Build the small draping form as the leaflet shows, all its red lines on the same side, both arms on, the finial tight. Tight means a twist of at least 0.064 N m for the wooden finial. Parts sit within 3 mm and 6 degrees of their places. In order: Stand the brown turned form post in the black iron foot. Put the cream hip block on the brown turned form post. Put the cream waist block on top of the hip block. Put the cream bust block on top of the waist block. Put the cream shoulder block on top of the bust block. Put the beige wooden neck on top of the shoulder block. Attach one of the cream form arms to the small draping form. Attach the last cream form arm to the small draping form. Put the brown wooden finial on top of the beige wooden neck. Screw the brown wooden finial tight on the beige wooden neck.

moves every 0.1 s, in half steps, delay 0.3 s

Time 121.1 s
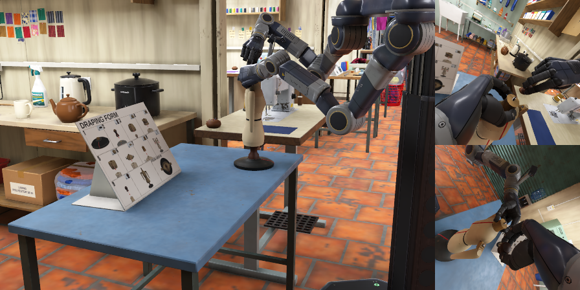C514 R534537703472596493490490401019t515528624i524562626m506562625r490543556l478542551e608534731 L534547688522542588597499476027t515476624i524435625m507433625r490460561l479461555e596568589

R494490451504500475500e467436503
R495510472502502482500e478470499
R498512488e489494497 Lt501477494r500499499l500499499
hold
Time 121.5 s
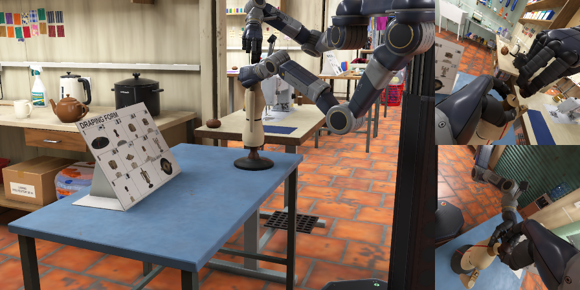C514 R535530689496600500493500400019t515529624i524563626m506562625r490543556l478542551e601513735 L534547688522542588597499476027t515476624i524435625m507433625r490459558l479460552e596568589

hold
Lr500499499l500499499
hold
hold
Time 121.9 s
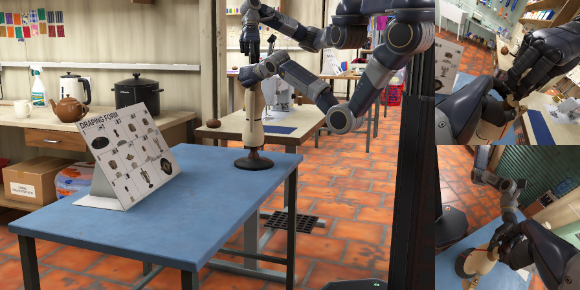C514 R535532688500600500492500400019t515529624i524563626m506562625r490543556l478542551e600512734 L534547688522542588597499476027t515476624i524435625m507433625r490458557l478459551e596567589

R500498500499498496500
R497498505496498489500
R496500508496500489500
R499506503498500494500
R502510499
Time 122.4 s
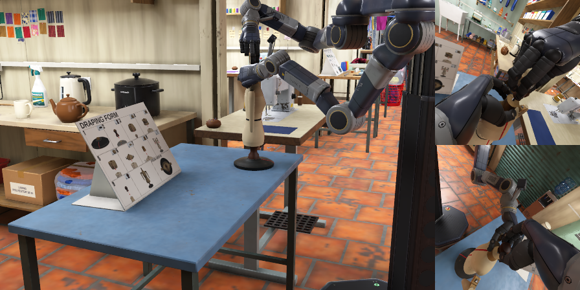C514 R535532688502600499493499400019t515529624i524563626m506562625r490543556l478542551e598512734 L534547688522542588597499476027t515476624i524435625m507433625r490458556l478458551e596567589

R504510499
R504508499
R504508499
R501498497
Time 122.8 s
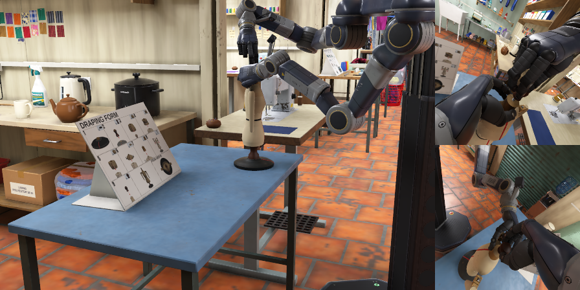C514 R534534689506600498493498400019t515529624i524563626m506562625r490543556l478542551e597513734 L534547688522542588597499476027t515476624i524435625m507433625r490458556l478458551e596567589

hold
hold
R504498499
hold
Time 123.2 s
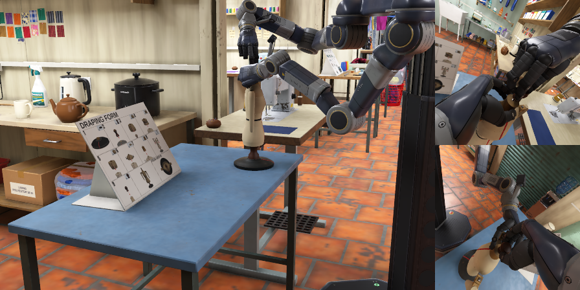C514 R534534689506600498493498400018t516529624i524562626m506562624r490543556l478542551e597513733 L534547688522542588597500476027t515476624i524435625m507433625r490458556l478458551e596567589

Rt501521493i498487495m500491497
hold
R503504497
R503508497
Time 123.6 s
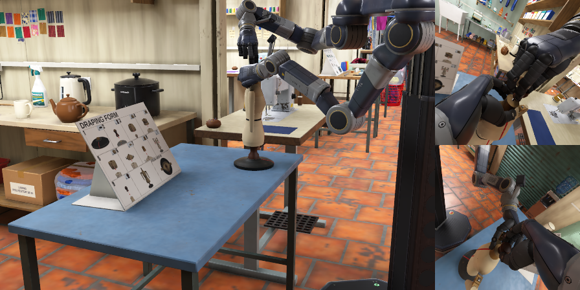C514 R534534690506600498493498400018t516529624i524562626m506562624r490543556l478542551e597513734 L534547688522542588597499476027t515476624i524435625m507433625r490458556l478458551e596567589

R503510497
R501498497
R502492499
hold
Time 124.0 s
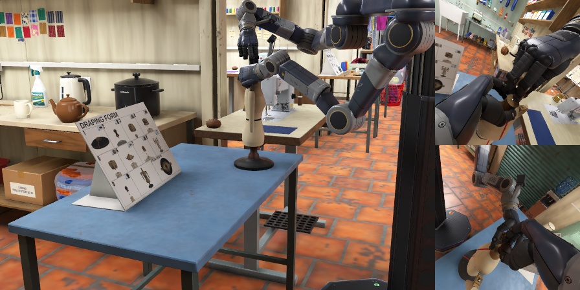C514 R535535689506600498493498400018t515529624i524561625m507562625r490543556l478542551e597514734 L534547688522542588597499476027t514476624i524435625m507433625r490458556l478458551e596567589

R503498497
R503498497
hold
R503500497
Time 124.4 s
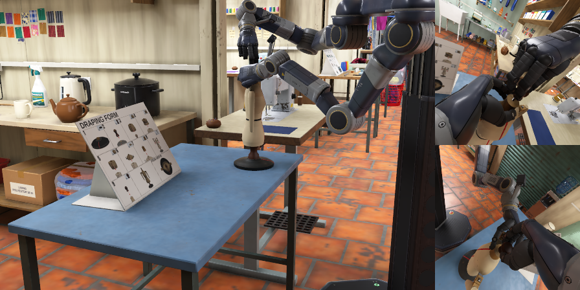C514 R535534689506600498493498400017t514529624i524560625m507562625r490543556l478542551e597514733 L534547688522542588597499476027t515476624i524435625m507433625r490458556l478458551e596567589

R502500493
R500500494
hold
hold
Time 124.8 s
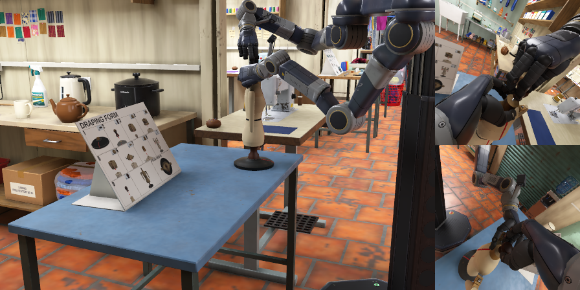C514 R535535689506600498493498400017t514529624i524560625m507562625r490543556l478542551e597514733 L534547688522542588597499476027t515476624i524435625m507433625r490458556l478458551e596567589

R503498497
Rt504521493i498489496
hold
R504500499
R504502499
R504504499
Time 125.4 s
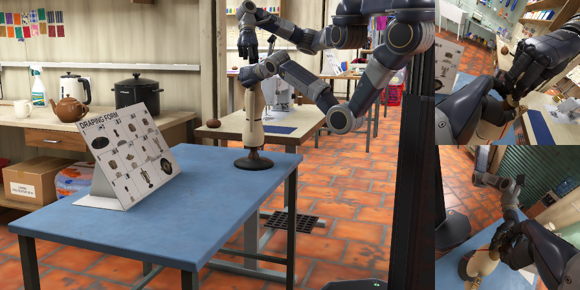C514 R534535689506600498493498400017t515529624i524560625m507561625r490543556l478542551e597514733 L534547688522542588597499476027t515476624i524435625m507433625r490458556l478458551e596567589

R502506499
R501506497
R503506497
R503506497
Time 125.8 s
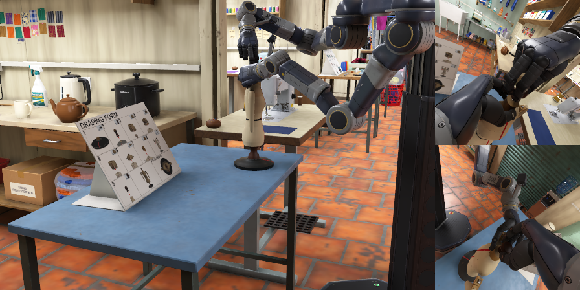C514 R535536689506600498493498400017t515529624i524560625m507561625r490543556l478542551e597515733 L534547688522542588597499476027t514476624i524435625m507433625r490458556l478458551e596567589

R501504497 Lm499513495r499499499
hold
R503500497
hold
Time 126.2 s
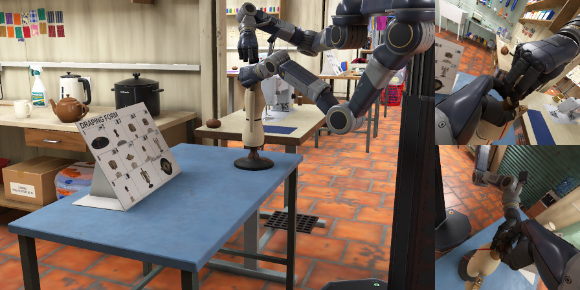C514 R534537689506600498493498400017t515529624i524560625m507561625r490543556l478542551e597516733 L534547688522542588597499476027t514476624i524436625m507433625r490458556l478458551e596567589

R501498497
hold
hold
hold
hold
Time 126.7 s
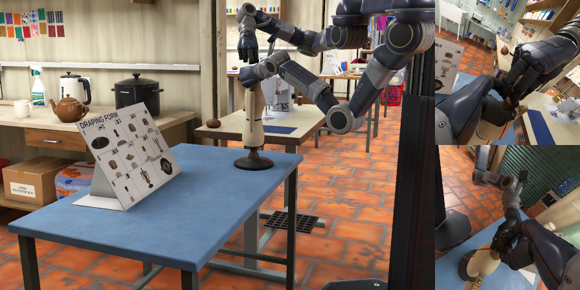C514 R534537689506600498493498400017t515529624i524560625m507561625r490543556l478542551e597516733 L534547688522542588597499476027t514476624i524436625m507433625r490457556l478458551e596567589

hold
R504500499500538500500
R502500499500578500500t502518495i498490497m499493497e572512514
R504500499500598500500t502516496i498491497m499494498e589506512
R502500499500604500500t502515496i498492497e589496508 L504498499
R499498498499604503500t502514496m500495498e583482504
